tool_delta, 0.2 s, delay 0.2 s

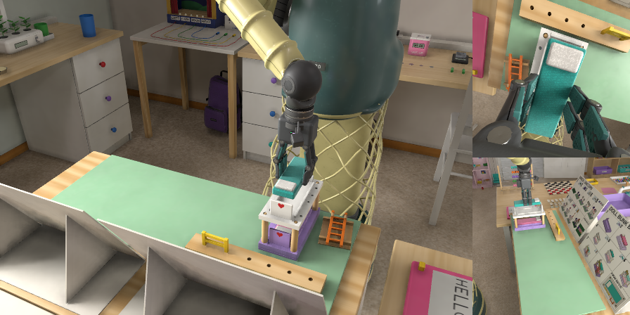R 137 580 883, 0 100 -1, -91 0 42, 53. Camera 774, 0 52 85, 100 1 0

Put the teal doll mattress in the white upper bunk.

R502500503500500500492
